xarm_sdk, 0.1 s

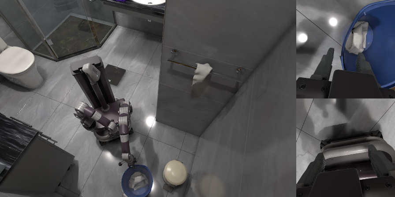R 286 14 385, 0 0 -100, 0 -100 0, 94. L 581 75 299, 21 14 -97, 96 -23 17, 50. Camera 878 92 1950, -46 19 -87, 39 92 0
right.set_servo_cartesian([286.2, 14.3, 385.1, 179.9, 0.0, 0.0])
right.set_gripper_position(850)
left.set_servo_cartesian([580.8, 74.9, 299.2, 170.0, -10.6, 78.4])
left.set_gripper_position(450)

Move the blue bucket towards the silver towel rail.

right.set_servo_cartesian([286.2, 14.7, 385.0, 179.9, 0.0, 0.0])
left.set_servo_cartesian([584.5, 74.8, 270.2, 172.6, -10.8, 78.0])
